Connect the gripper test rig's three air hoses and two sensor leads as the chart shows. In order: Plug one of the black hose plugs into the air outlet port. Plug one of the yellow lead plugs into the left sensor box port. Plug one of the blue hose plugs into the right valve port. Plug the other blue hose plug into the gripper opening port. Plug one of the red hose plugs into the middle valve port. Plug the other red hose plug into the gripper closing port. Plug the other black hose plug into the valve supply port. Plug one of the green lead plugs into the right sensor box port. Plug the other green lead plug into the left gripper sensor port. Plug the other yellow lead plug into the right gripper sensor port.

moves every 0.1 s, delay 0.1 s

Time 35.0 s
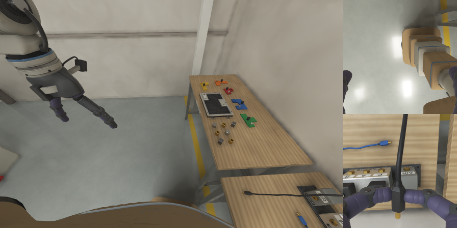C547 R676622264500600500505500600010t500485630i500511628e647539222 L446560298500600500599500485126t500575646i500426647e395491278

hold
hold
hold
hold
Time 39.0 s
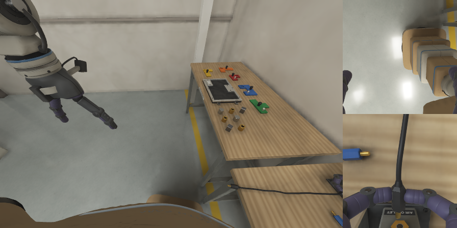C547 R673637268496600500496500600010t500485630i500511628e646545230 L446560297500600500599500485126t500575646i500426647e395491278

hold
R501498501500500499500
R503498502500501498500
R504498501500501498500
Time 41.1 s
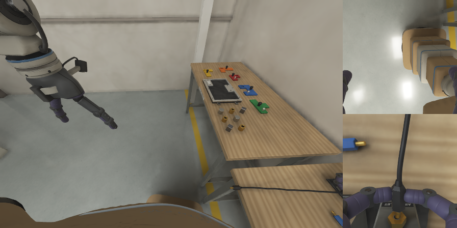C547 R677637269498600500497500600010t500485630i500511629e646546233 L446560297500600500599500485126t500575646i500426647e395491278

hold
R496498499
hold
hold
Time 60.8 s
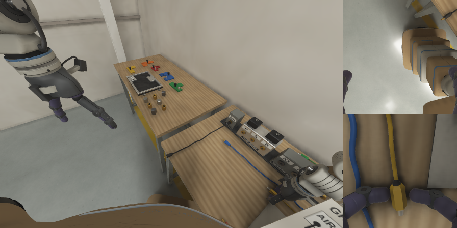C547 R615649269500600500414500449021t500481630i500518630e644545239 L446560297500600500599500485126t500575646i500426647e396490278

R499500499500500500500
Rt500502501i500496501
Rt500501499i500496498
R500500499t500509495i500484491
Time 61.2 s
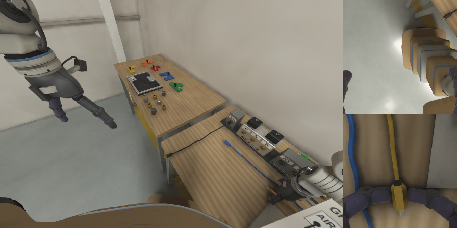C547 R615649269500600500414500449016t500483630i500515630e644545239 L446560297500600500599500485126t500575646i500426647e396491278

Rt500516489i500475482
Rt500518489i500474481
Rt500519488i500475483
Rt500520488i500476485
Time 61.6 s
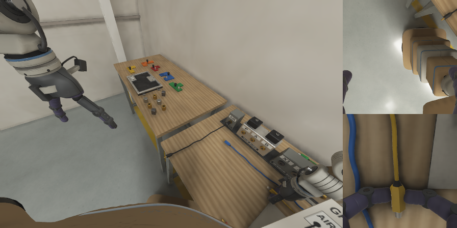C547 R615650269500600500414500449010t500484629i500511627e644545239 L446560297500600500599500485126t500575646i500426647e396490278

hold
hold
hold
R499489499
R500478500500502500500
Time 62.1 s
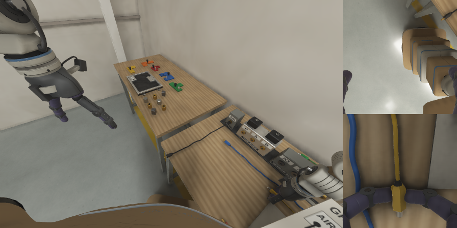C547 R615650269500600500414500449010t500485629i500512628e644545239 L446560297500600500599500485126t500575646i500426647e396490278

R500475501500510500500
R500476501499518500500
R500479502499523500500
R500482504500527500500e500491502
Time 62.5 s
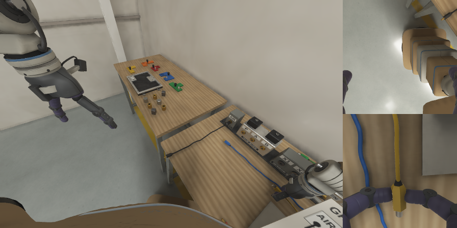C547 R615641269500600500408500462010t500485630i500512628e645541236 L446560297500600500599500485126t500575646i500426647e395490278

R500484505500528500500t500519486
R501485508500528500500
R501488510499528500500
R502491512499528500500
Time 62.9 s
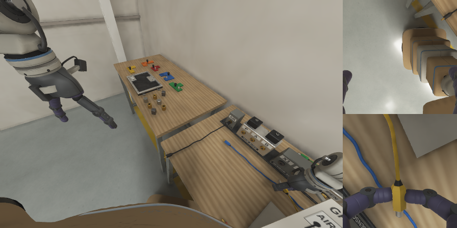C547 R616634272500600500400500501010t500485630i500512628e645538236 L446560297500600500599500485126t500575646i500426647e396490278

R502493513500528500500
R502495515500528500500
R502497515500528500500
R501498515500528500500
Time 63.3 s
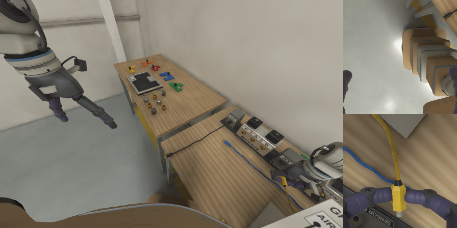C547 R617631278499600500409500542010t500485630i500512628e644538239 L446560297500600500599500485126t500575646i500426647e396490278

R502499515500528500500
R503500515500528500500e496498514
R503501515500528500500
R504503514500525500500t500519485i500475485
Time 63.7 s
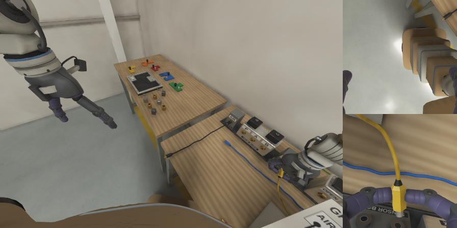C547 R618632285499600499434500575010t500485630i500512628e643538244 L446560297500600500599500485126t500575646i500426647e395490278

R506510512500516500500
R508513509
R505509505
hold
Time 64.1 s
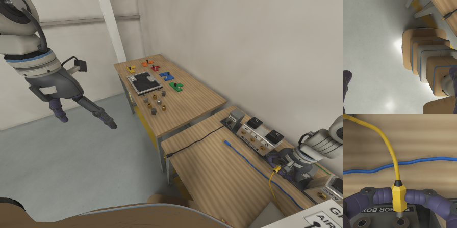C547 R621636290499600499455500589010t500485629i500512628e641539249 L446560297500600500599500485126t500575646i500426647e395491278

hold
hold
hold
hold
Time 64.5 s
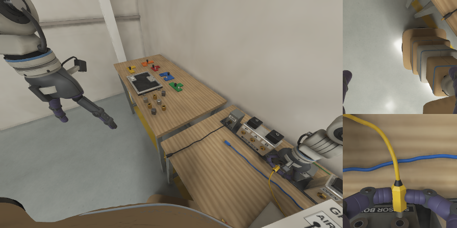C547 R621637291499600499454500589010t500485629i500512628e641540249 L446560297500600500599500485126t500575646i500426647e395491278

R501499500500501500500
R503499501500502500500
R503499502
R503498502
R503498501
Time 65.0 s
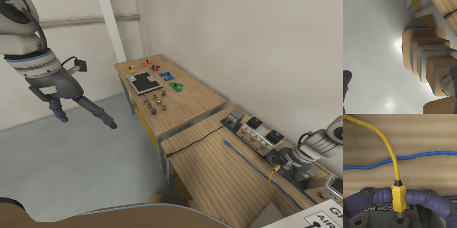C547 R622637292499600499456500590010t500485629i500512628e641540249 L446560297500600500599500485126t500575646i500426647e395491278

R503498501t500519484i500476486
R502498501
R502498501
R503499501
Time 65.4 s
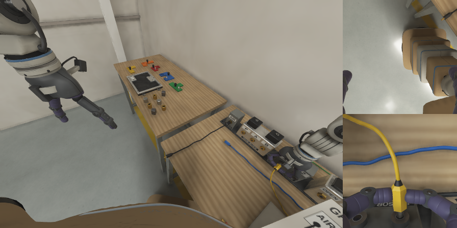C547 R624637292499600499456500590010t500486629i500512628e640540249 L446560297500600500599500485126t500575646i500426647e395491278

R503499501
hold
hold
hold
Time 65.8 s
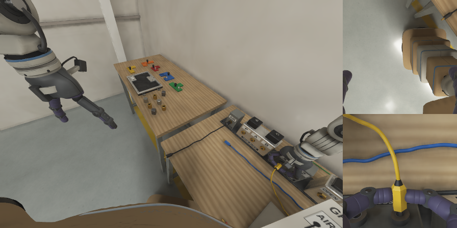C547 R625637293499600499456500590010t500486629i500512628e641540250 L446560297500600500599500485126t500575646i500426647e396491278

R503498501
R505498503
R506498503
R506498503
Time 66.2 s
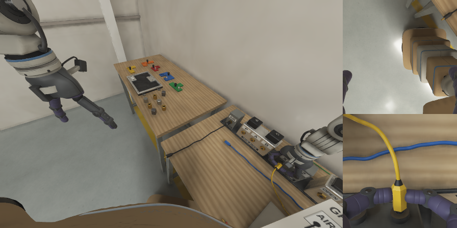C547 R626637294499600499455500590010t500486629i500512628e641540250 L446560297500600500599500485126t500575646i500426647e396491278

R507498504
R508499505
R508499505
R507499504
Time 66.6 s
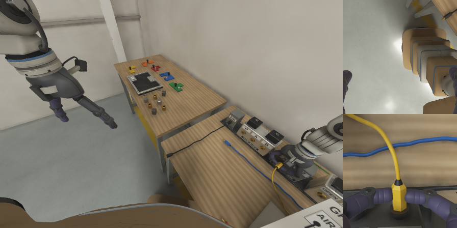C547 R627637295499600499455500589009t500486629i500512628e641540251 L446560298500600500599500485126t500575646i500426647e396491278

hold
R506498503t500517487i500474481
R504498502
R501498500
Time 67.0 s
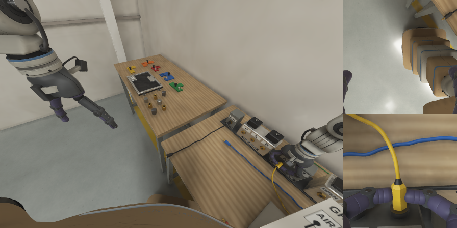C547 R628637295499600499455500589009t500485629i500511628e641540251 L447560298500600500599500485126t500575646i500426647e397491279

R499498499
R498498498
R498498498
hold
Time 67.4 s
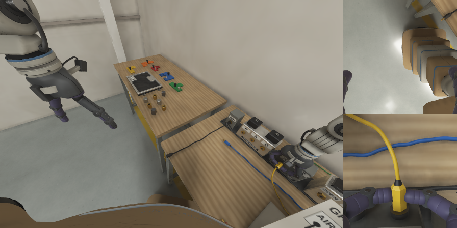C547 R626637294499600499456500590009t500485629i500511628e640540250 L446560297500600500599500485126t500575646i500426647e395491278

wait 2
Rt500514491i500479487
Rt500505497i500492496
Rt500499500i500500501
Rt500497499i500502500
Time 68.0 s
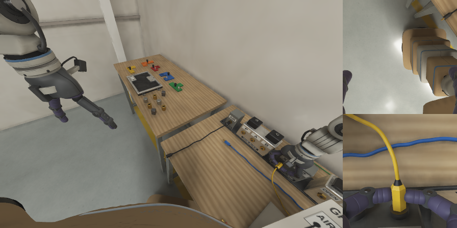C547 R626637294499600499456500590011t500484630i500512628e640540250 L446560297500600500599500485126t500575646i500426647e395491278

Rt500496499i500504500
Rt500494500i500508500
Rt500496501i500509502
Ri500505502
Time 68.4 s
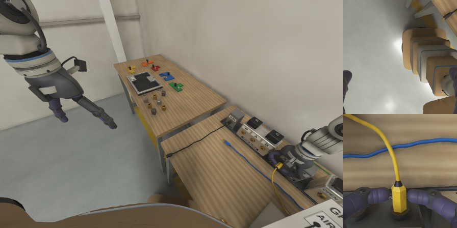C547 R626637294499600499456500590023t500479629i500518629e640540250 L446560297500600500599500485126t500575646i500426647e395491278

R499497499t500500501
R497487498t500501500
R494476498500498500500
R488471502500490500500
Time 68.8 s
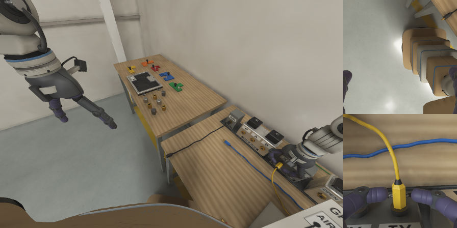C547 R626634294499600499455500589027t500478630i500521631e641539249 L446560297500600500599500485126t500575646i500426647e395491278

R482472508500481500500t500499500i500501500e493484512
R476479516500475499500
R473488522500472499500
R471495524500471500500
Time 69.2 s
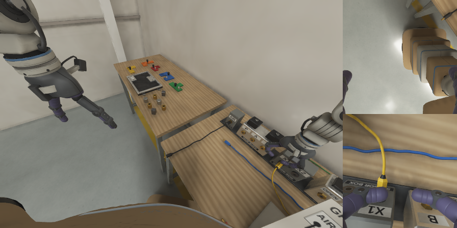C547 R618624299500600500432500573028t500478630i500522631e639533253 L446560297500600500599500485126t500575646i500426647e396490278

R472498525500470500500
R472498525500470500500
R472498525500471500500
R472499525500471500500
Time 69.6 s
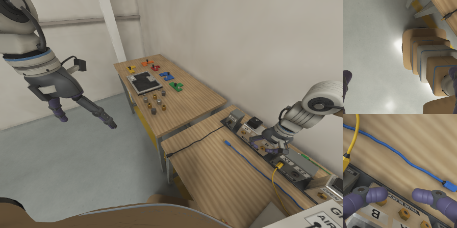C547 R606623310500600499407500536028t500477630i500522631e630532265 L446560297500600500599500485126t500575646i500426647e396490277

R473499524501471500500
R473499524501471500500e471497524
R473500525501470500500e467496524
R474505525501470500500
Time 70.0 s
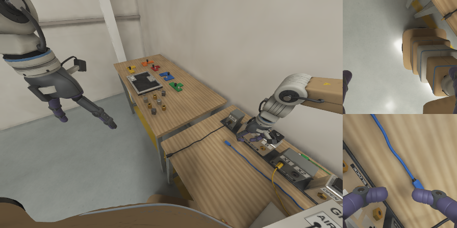C547 R594624321500600499400500493028t500477630i500522631e618531276 L446560297500600500599500485126t500575646i500426647e396491277

R476512522501471500500
R483522515501471500500
R492529507501473500500
R498530501501483500500
